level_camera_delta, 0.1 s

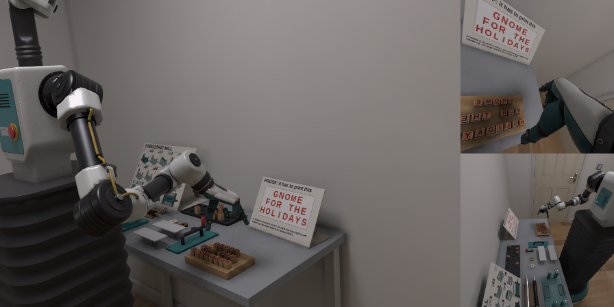R -45 443 1141, 0 100 0, 98 0 19, 71, tips 15 -12 123, 15 105 124, 6 43 74, -10 40 66, -22 39 59. Base. Camera 595, -2 20 98, 100 8 0

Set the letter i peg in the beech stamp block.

done
